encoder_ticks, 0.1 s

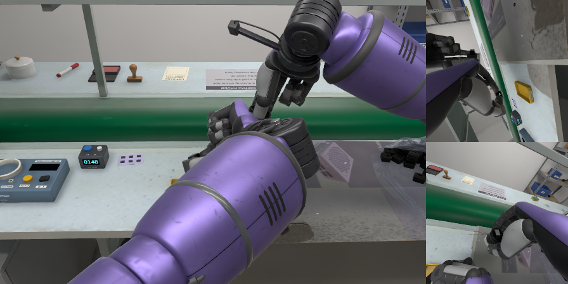R joints 13 18 -25 117 -14 -106 89, 676 -346 163, 20 15 -97, 45 -89 -4, 49, tips 26 43 217, 41 118 219, 11 118 218, -18 75 98, -39 74 89. L joints 41 6 -86 92 -18 -64 -2, 706 -145 120, 83 28 -49, -24 96 15, 7, tips 30 -58 196, 30 -104 198, 11 -79 110, -18 -75 98, -39 -73 89. Torso joints 654. Camera 226 309 626, 56 -60 -57, -72 -69 1
2191,2255,1759,3381,1891,842,3056,49,26,43,217,41,118,219,11,118,218,-18,75,98,-39,74,89,2519,2118,1065,3089,1844,1321,2023,7,30,-58,196,30,-104,198,11,-79,110,-18,-75,98,-39,-73,89,654

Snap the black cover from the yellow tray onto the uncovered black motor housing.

2207,2227,1771,3368,1894,853,3074,34,28,67,212,40,106,216,11,107,215,-18,75,97,-38,74,89,2523,2121,1023,3086,1783,1325,1997,0,32,-75,189,33,-89,191,11,-79,109,-18,-75,98,-38,-73,89,654
